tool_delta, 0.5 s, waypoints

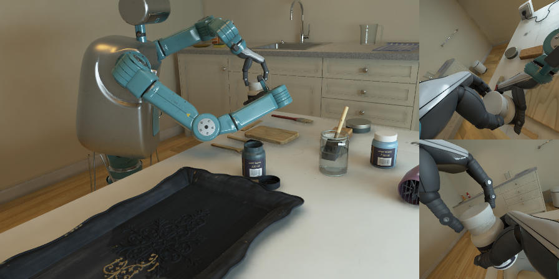R 147 347 1398, -71 37 60, 65 0 76, 54, tips 15 12 126, 21 88 128, 4 73 126. L 161 267 1385, 0 100 0, -95 0 -30, 52, tips 15 -12 125, 21 -79 125, 4 -79 125. Camera 1220, -2 34 94, 100 7 0

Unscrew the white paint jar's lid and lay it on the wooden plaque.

R501499499500500500484t503520499i499487500m501494498 L500500489500500500485t501481498i499513499m500507499
